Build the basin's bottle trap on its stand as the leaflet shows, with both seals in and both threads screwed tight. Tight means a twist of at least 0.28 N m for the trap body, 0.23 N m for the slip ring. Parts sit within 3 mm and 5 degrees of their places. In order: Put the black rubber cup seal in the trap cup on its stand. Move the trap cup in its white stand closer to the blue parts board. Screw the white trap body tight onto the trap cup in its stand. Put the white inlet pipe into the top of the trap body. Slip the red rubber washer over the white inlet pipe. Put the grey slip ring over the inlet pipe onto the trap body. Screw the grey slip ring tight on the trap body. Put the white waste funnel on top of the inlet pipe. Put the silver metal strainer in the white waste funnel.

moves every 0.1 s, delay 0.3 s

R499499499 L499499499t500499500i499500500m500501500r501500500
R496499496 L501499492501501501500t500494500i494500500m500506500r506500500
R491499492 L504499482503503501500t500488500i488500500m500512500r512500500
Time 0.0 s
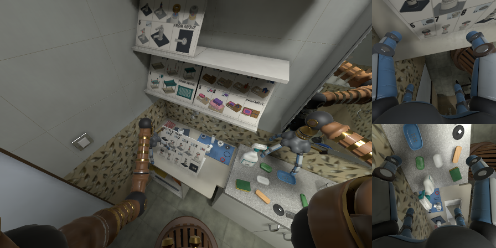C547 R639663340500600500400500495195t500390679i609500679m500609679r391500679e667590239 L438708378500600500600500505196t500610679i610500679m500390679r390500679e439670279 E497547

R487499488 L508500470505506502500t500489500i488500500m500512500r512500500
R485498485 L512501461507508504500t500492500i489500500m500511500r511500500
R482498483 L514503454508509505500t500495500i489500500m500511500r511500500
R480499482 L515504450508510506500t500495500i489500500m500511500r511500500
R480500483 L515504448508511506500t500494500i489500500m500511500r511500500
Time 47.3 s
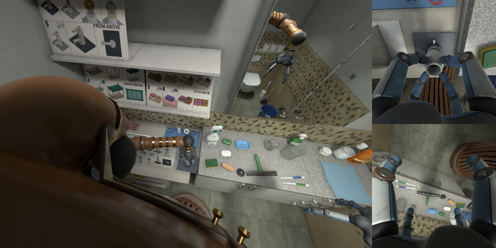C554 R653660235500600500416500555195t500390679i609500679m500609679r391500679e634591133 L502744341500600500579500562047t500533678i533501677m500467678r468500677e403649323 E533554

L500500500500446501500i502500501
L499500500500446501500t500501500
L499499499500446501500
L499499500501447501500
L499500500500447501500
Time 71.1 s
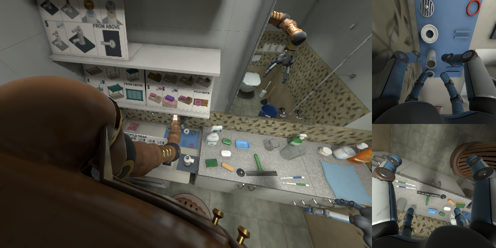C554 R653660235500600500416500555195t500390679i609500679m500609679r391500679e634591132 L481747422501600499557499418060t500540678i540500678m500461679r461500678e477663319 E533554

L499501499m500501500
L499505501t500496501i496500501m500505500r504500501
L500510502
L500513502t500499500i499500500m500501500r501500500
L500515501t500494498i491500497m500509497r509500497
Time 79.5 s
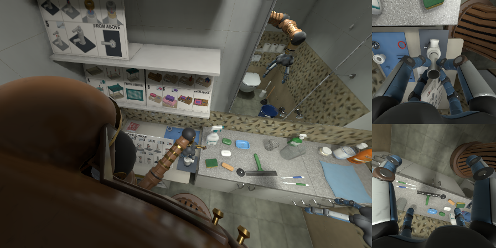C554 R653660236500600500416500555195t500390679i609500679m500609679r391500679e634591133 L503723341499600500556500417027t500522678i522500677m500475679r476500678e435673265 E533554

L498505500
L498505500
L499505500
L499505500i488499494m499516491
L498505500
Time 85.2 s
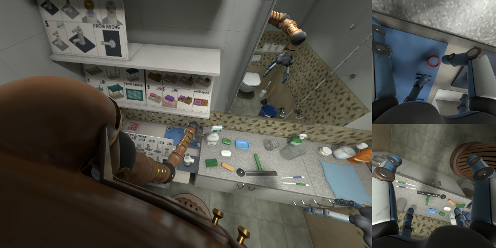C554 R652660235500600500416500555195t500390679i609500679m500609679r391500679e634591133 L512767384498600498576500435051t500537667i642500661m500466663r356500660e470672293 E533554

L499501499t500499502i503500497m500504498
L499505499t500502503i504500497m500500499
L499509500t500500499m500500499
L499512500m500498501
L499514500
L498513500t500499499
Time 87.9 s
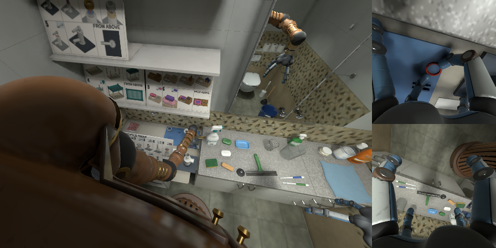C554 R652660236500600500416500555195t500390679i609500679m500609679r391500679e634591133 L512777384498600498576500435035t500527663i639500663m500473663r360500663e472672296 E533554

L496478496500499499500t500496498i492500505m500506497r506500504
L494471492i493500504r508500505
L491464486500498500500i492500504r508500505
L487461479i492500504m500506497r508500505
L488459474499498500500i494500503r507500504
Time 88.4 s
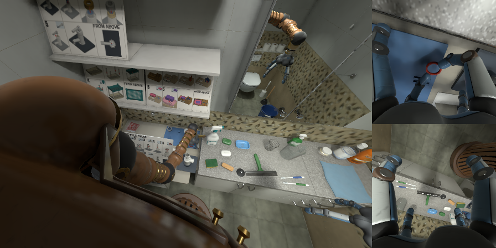C554 R652660235500600500416500555195t500390679i609500679m500609679r391500679e634591133 L512769383499600499577500436034t500527663i628500671m500474663r368500668e469672293 E533554

L490459471499499500500i495500503
L490460470
L491461468i497500502r503500501
L492461466499501501500
L493463464
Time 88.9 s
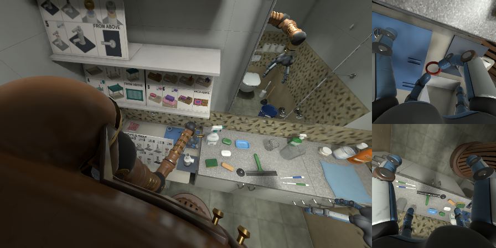C554 R653660236500600500416500555195t500390679i609500679m500609679r391500679e634591133 L506747370499600500578501437033t500527663i618500676m500474663r379500675e457675281 E533554

L494468464498501500500r503500501
L494474465498501500500
L495482469
L495490474499501500500
L497499482
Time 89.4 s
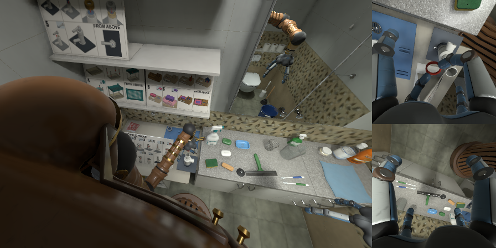C554 R653660236500600500416500555195t500390679i609500679m500609679r391500679e634591133 L503728352499600500577501436033t500527663i616500677m500474663r383500676e444675270 E533554

L498505490
L498505495
hold
hold
hold
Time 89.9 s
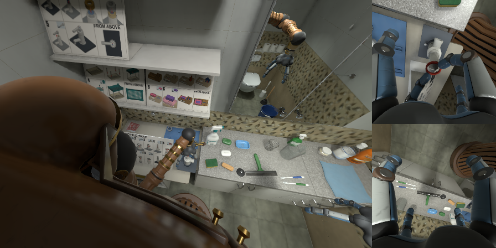C554 R653660236500600500416500555195t500390679i609500679m500609679r391500679e635591134 L502726342499600499576501435033t500527663i616500677m500474663r384500677e437674264 E533554

L499501499499500501500
L500502499499500502500
L500504499499500502500m499506497
L499505499
L498505499
L498505499
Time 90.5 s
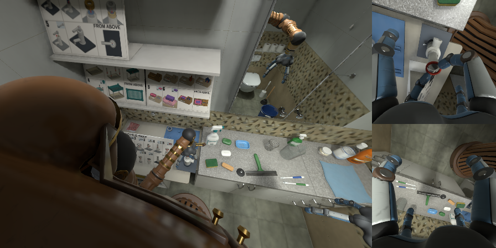C554 R653660236500600500416500555195t500390679i609500679m500609679r391500679e634591134 L502726341497600498576501435033t500527663i616500677m500474663r384500677e438674264 E533554

L498505499
L498499500
hold
L499500500
hold
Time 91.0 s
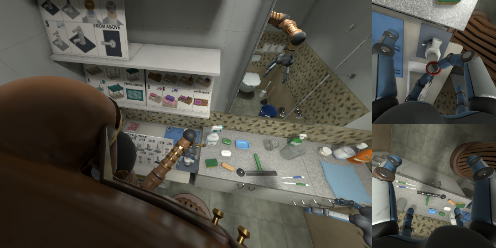C554 R653660236500600500416500555195t500390679i609500679m500609679r391500679e634591134 L502729341496600498576501435034t500528663i616500677m500475662r384500677e438674264 E533554

hold
hold
L498497499
L498495500
L498493500
L499493500
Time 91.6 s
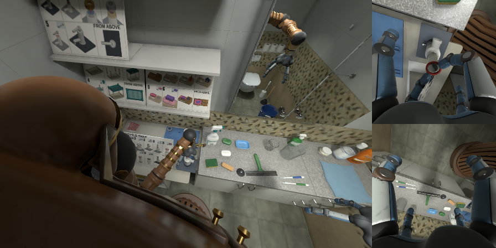C554 R653660236500600500416500555195t500390679i609500679m500609679r391500679e634591134 L502728341496600497576501435033t500527663i616500677m499475663r384500677e438674264 E533554

L499496500
hold
hold
L498501500
L497503501499500498500
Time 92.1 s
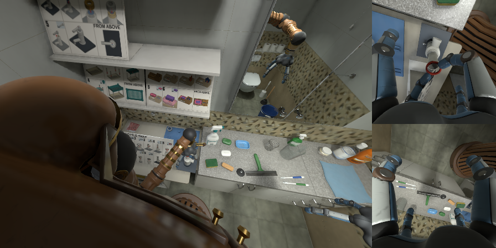C554 R653660236500600500416500555195t500390679i609500679m500609679r391500679e634591133 L502726341496600498576501435033t500527663i616500677m499474663r384500677e438674265 E533554

L497504502498500498500
L498503501
L499503500
L499504499
L499504499
L498504500
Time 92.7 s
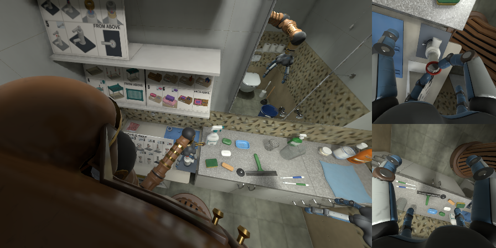C554 R653660236500600500416500555195t500390679i609500679m500609679r391500679e634591133 L501727342498600496576499435033t500527663i616500677m499474663r384500677e438674265 E533554

L498505500
L498506500
L498506499
L498505499
L499505499
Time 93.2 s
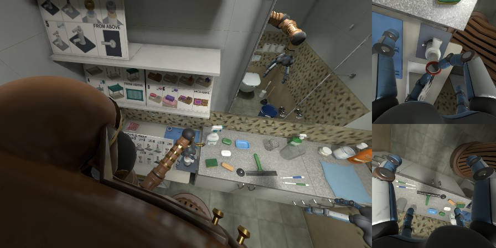C554 R653660236500600500416500555195t500390679i609500679m500609679r391500679e634591133 L501730342498600496576499435033t500527663i616500677m499474663r384500677e438674264 E533554

L499505500
L499505500
L499504500
L499504500
L498505500
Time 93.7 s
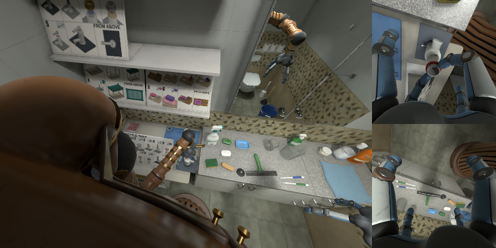C554 R653660236500600500416500555195t500390679i609500679m500609679r391500679e634591134 L501733341498600496576499435033t500527663i616500677m499474663r384500677e438674264 E533554

L498505500
L499505500
L499505500
L499506500
L499505500
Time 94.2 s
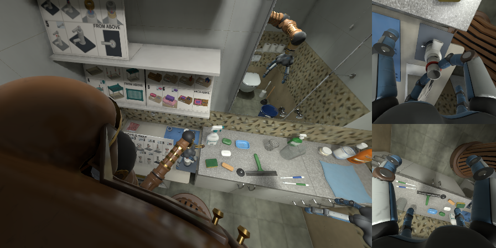C554 R653660236500600500416500555195t500390679i609500679m500609679r391500679e634591133 L501736341498600496576499435033t500527663i616500677m499474663r384500677e437674264 E533554

L499505500
L499505500
L498505499
L498506499
L499506500
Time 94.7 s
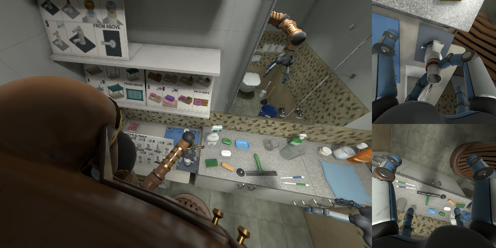C554 R653660236500600500416500555195t500390679i609500679m500609679r391500679e634591133 L502739342498600496576499435033t500527663i616500677m499474663r384500677e438674264 E533554

L499505500
L498505500
L498504499
hold
L499500500
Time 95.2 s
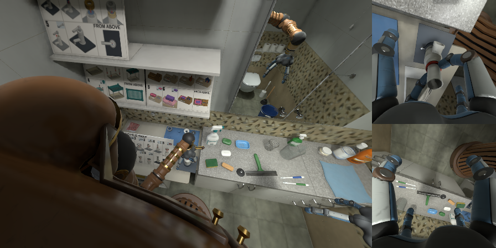C554 R653660236500600500416500555195t500390679i609500679m500609679r391500679e634591133 L502742342498600496576499435033t500527663i616500677m499474663r384500677e438674264 E533554

hold
hold
Lt500495497m500505498
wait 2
Lt500499500m501502500r501500500
Lt500515511i498500501m501488509r502500501
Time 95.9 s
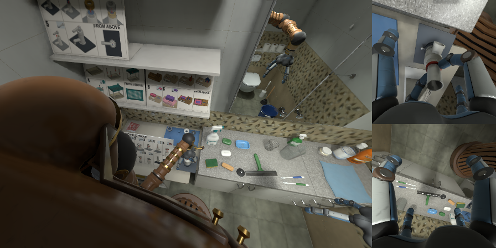C554 R653660236500600500416500555195t500390679i609500679m500609679r391500679e634591134 L502742342498600496576499435033t500527663i616500677m499474663r384500677e438674264 E533554

Lt500544519i496500501m501458521r504500501
Lt500568515i495500501m500430517r505500501
Lt500561504i496500501m500438506r504500501
Lt500537497m500461496r502500501
Lt500517497m500478495
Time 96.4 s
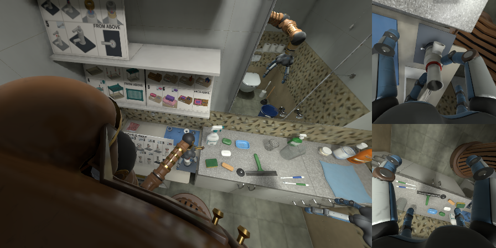C554 R653660236500600500416500555195t500390679i609500679m500609679r391500679e634591134 L502743342498600496576499435066t500545675i614500678m500460675r386500677e438674264 E533554

hold
Lt500503499
hold
L498495501t500491500i494500500m500506500r506500500
L498488504t500487500i489500500m500512500r511500500
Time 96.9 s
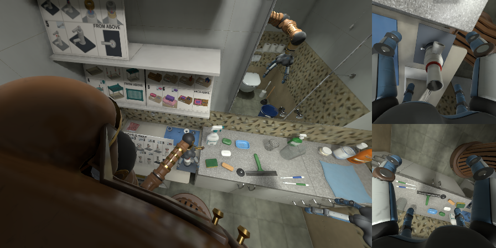C554 R653660236500600500416500555195t500390679i609500679m500609679r391500679e634591133 L502743342498600496576499435196t500610679i610500679m500392679r390500679e437674264 E533554

L498486512501501500500t500488500i488500500m500511500r511500500
L498490521t500492500i489500500m500511500r511500500
L496497530501501500500t500495500i489500500m500511500r511500500
L494504538502502499500t500496500i489500500m500511500r511500500
L491509543502502499500t500495500i489500500m500511500r511500500
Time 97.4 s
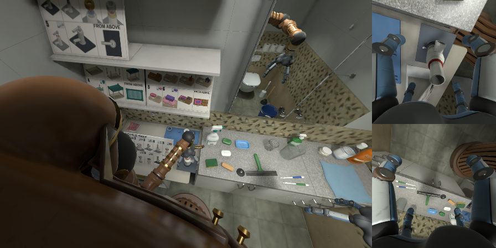C554 R653660236500600500416500555195t500390679i609500679m500609679r391500679e634591134 L501739344498600496576499435177t500598679i599500679m500402679r401500679e439674265 E533554

L488510546503503500500t500493500i489500500m500511500r511500500
L484511547503503500500t500492500i489500500m500511500r511500500
L481512547503503500500t500492500i489500500m500511500r511500500
L477512546503504500500t500491500i488500500m500511500r511500500
L474511545504504499500t500491500i488500500m500512500r512500500
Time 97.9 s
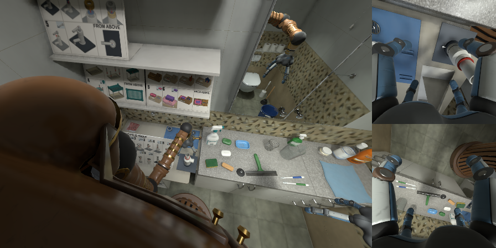C554 R653660236500600500416500555195t500390679i609500679m500609679r391500679e634591133 L498741365499600499573500432151t500589679i582500679m500418679r418500679e449675274 E533554

L472511543504504499500t500491500i488500500m500512500r512500500
L470511541503504500500t500491500i488500500m500512500r512500500
L469511540503504500500t500490500i488500500m500512500r512500500
L467511540504504500500t500488500i488500500m500513500r513500500
L466512540504504500500t500488500i487500500m500513500r513500500
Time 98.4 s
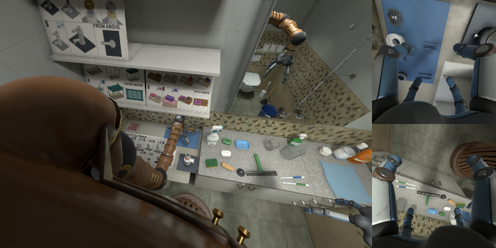C554 R653660236500600500416500555195t500390679i609500679m500609679r391500679e634591133 L486748390500600503568502427119t500574679i565500679m500436679r435500679e460674287 E533554

L467512540503504500500t500488500i487500500m500513500r513500500
L467512539503504500500t500487500i494500500m500506500r506500500
L468513538504504500500t500487500i495500500m500505500r505500500
L470514533503504501500t500494499i498500499m500503499r502500499
L475514525502503501500t500498499i492500498m500507498r508500498
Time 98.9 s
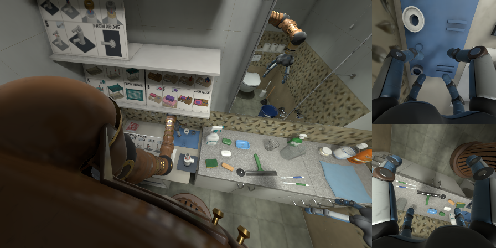C554 R653660235500600500416500555195t500390679i609500679m500609679r391500679e634591133 L470755412502600506562504422083t500557679i546500679m500454679r454500679e467670305 E533554

L483513516502502501500t500497500i499500500m500501500r501500500
L490512507t500499500i499500500m500501500r501500500
L495509502t500495499i496500499m500504499r504500499
L498505501t500498500i501500500m500498500r499500500
L499502500501500500500t500499500i499500500m500500499r501500500
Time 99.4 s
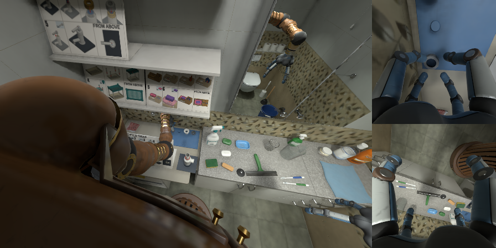C554 R653660235500600500416500555195t500390679i609500679m500609679r391500679e634591132 L457762428502600509557506418064t500545678i539500678m500462678r461500678e467663322 E533554

Lt500499501i503500501m500496501r497500501
Lm500498501
hold
hold
L500504501i501500500
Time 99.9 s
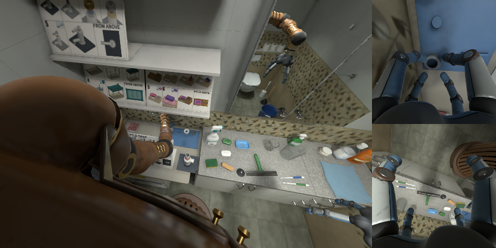C554 R653660235500600500416500555195t500390679i609500679m500609679r391500679e634591132 L456765429502599510557507418061t500542679i539500678m500461678r461500678e466663324 E533554

L500508502
L499511502
L498512501
L499510500
L499506500
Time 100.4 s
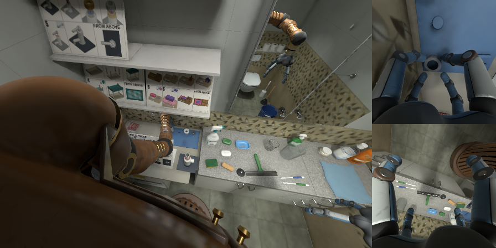C554 R653660235500600500416500555195t500390679i609500679m500609679r391500679e634591132 L456768430502599510557507418062t500541679i541500679m500459679r460500679e466662325 E533554

L499503499
hold
hold
Lt500497500i497500500m500503500r503500500
Lt500491500i492500500m500509500r508500500
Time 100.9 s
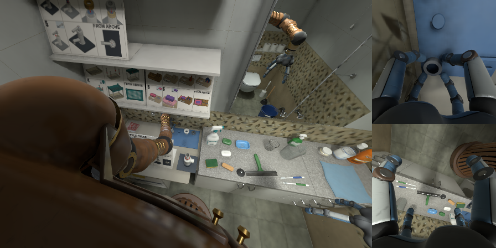C554 R653660235500600500416500555195t500390679i609500679m500609679r391500679e634591132 L456772430502599510557507418062t500541679i541500679m500459679r460500679e466660328 E533554

Lt500488500i488500500m500512500r512500500
Lt500498499i497500499m500503499r503500499
Lt500495497i491500496m500509496r508500496
Lt500489494i484500492m500517491r516500492
L499498500t500486494i480500491m500521491r520500491
L499492499m500519491
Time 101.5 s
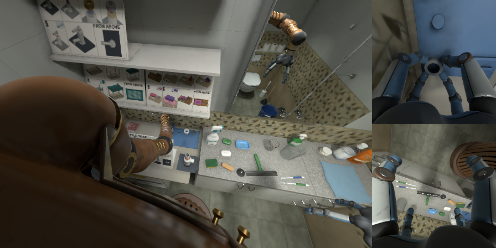C554 R653660235500600500416500555195t500390679i609500679m500609679r391500679e634591132 L456772430502599510557508418049t500534679i535500679m500466679r466500679e466660328 E533554

L500486497r518500492
L506480490501496500500
L512477483501492500500
L519478473501488499500
L524480465501484499500
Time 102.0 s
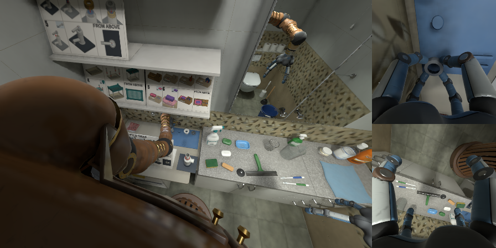C554 R653660235500600500416500555195t500390679i609500679m500609679r391500679e634591132 L457767429502599511558508419046t500533678i533500678m500468678r468500678e466662325 E533554

L528483461502482500500
L529484462502482500500
L528485463501481499500
L526485464501481498500
L526484464501482498500
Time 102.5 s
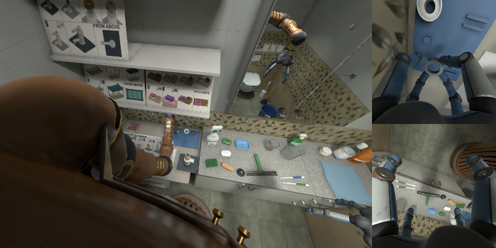C554 R653660235500600500416500555195t500390679i609500679m500609679r391500679e634591133 L469756413498599515577511437046t500533678i533500678m500468678r468500678e466671302 E533554

L525484464500482498500
L524483464500481498500
L522481465500481498500
L521480465499481498500
L521479465499481498500
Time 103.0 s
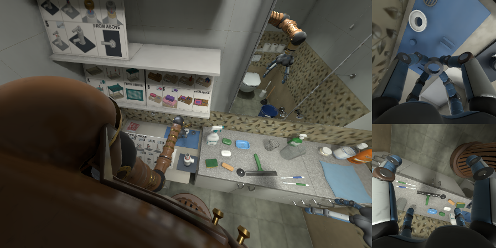C554 R653660235500600500416500555195t500390679i609500679m500609679r391500679e634591133 L483747394495598516594511468046t500533678i533500678m500468678r468501678e457675284 E533554

L521478466499481498500
L519477467498481498500
L517476467497481498500
L515477466497481499500
L512478466497482499500i481501491m501518492
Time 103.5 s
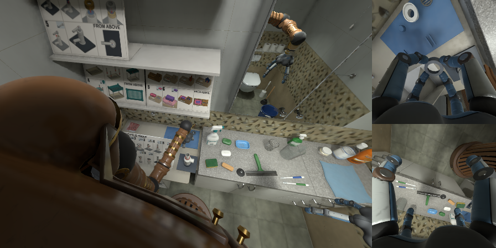C554 R653660236500600500416500555195t500390679i609500679m500609679r391500679e634591133 L495735375492599515600507503046t500533678i533500678m500468678r468501678e450675275 E533554

L508480465497482499500
L505483464497482499500
L502486464497483499500e490499494
L500490469497485500500e490499495
L499495474497488500500
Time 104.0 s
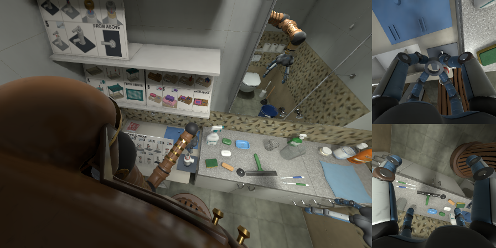C554 R653660236500600500416500555195t500390679i609500679m500609679r391500679e634591133 L502723356491599508593506536046t500533678i533500678m500468678r468500678e446675270 E533554

L499500482497492500500
L498505488498495500500
hold
L498501498
hold
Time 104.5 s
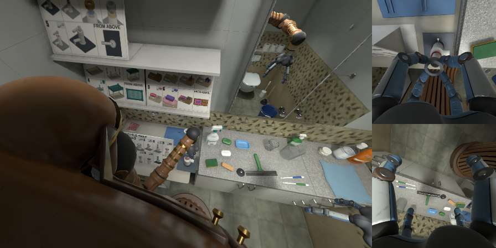C554 R653660236500600500416500555195t500390679i609500679m500609679r391500679e634591134 L502720342490599503583507555046t500533678i533500678m500468678r468500678e441674266 E533554

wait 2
L499500500
L499502500500500499500
L499503500
L498503500501500499500
L498504499
L498505499
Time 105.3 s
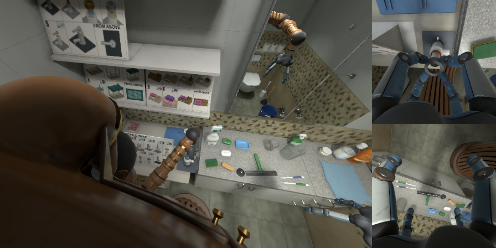C554 R653660236500600500416500555195t500390679i609500679m500609679r391500679e634591133 L502721341491600502582507556046t500533678i533500678m500468678r468500678e440674265 E533554

L498505500
L499505500
L499505499
L499505499
L498505499
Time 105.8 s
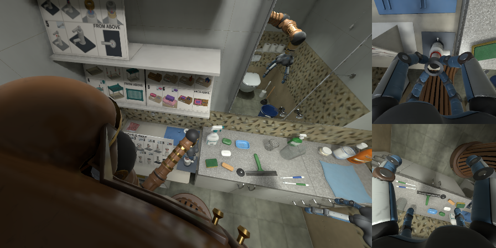C554 R653660236500600500416500555195t500390679i609500679m500609679r391500679e634591134 L502724342491600503582506556046t500533678i533500678m500468678r468500678e439674265 E533554

L498505500
L498506500t500486493i481502491r517501492
L499506500
L499505499
L499505500
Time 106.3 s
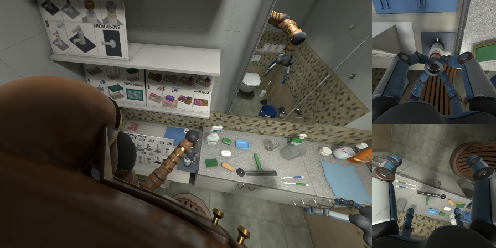C554 R653660236500600500416500555195t500390679i609500679m500609679r391500679e634591134 L502727341491600503582506556046t500533678i533500678m500468678r468500678e438674264 E533554

L498506500
L498505500
L498505500
L499505500
L499505500
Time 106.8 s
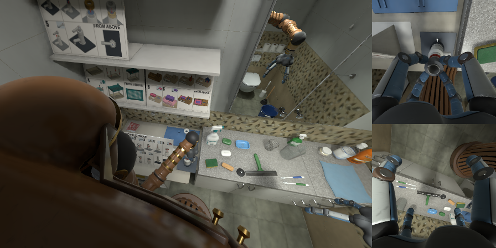C554 R653660236500600500416500555195t500390679i609500679m500609679r391500679e634591133 L502730341491600503582506556046t500533678i533501678m500468678r468500678e438674264 E533554

L498504500
L498504500
L499505499
L499506499
L499506500
